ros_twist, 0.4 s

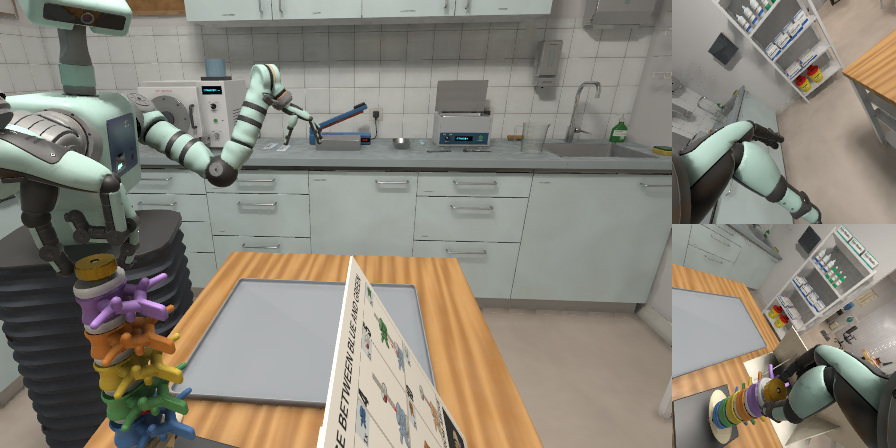R 270 -667 1159, 0 0 -100, 100 7 0, 20, tips 13 17 105, 13 62 105, 5 38 59. L 535 167 1108, 0 0 -100, -100 0 0, 81, tips 13 10 103, 18 -89 104, 3 -90 105. Base. Camera 417 -988 1305, 17 91 -37, 98 -19 -1

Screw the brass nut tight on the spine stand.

right_twist: {linear: {x: 0.000, y: 0.000, z: 0.000}, angular: {x: 0.00, y: 0.00, z: 0.00}}
right_gripper: {position: 0.006}
right_thumb: {thumb_x: -0.025, thumb_y: 0.028, thumb_z: -0.002}
right_index: {index_x: 0.027, index_y: -0.026, index_z: -0.001}
right_middle: {middle_x: 0.000, middle_y: 0.000, middle_z: 0.000}
left_twist: {linear: {x: 0.000, y: 0.000, z: 0.000}, angular: {x: 0.00, y: 0.00, z: 0.00}}
left_gripper: {position: 0.081}
left_thumb: {thumb_x: 0.000, thumb_y: 0.000, thumb_z: 0.000}
left_index: {index_x: 0.000, index_y: 0.000, index_z: 0.000}
left_middle: {middle_x: 0.000, middle_y: 0.000, middle_z: 0.000}
cmd_vel: {linear: {x: 0.000, y: 0.000}, angular: {z: 0.000}}
